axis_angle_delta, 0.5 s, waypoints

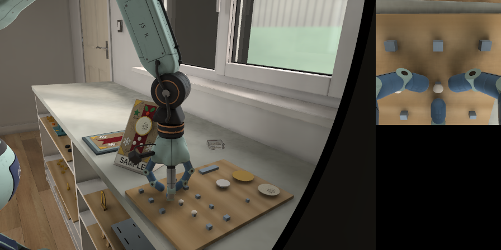R 354 -258 16, 0 0 -100, 46 89 0, 26, tips 0 -21 133, 18 11 133, -18 10 132. Base. Camera 60 -740 373, 55 78 -31, 83 -56 4

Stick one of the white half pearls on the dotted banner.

position: 0.0 0.0 0.0; gripper: 0.8; thumb: 0.0 0.9 0.0; index: -0.9 -0.5 0.0; middle: 0.7 -0.4 0.0
base: 0.0 0.0 0.0
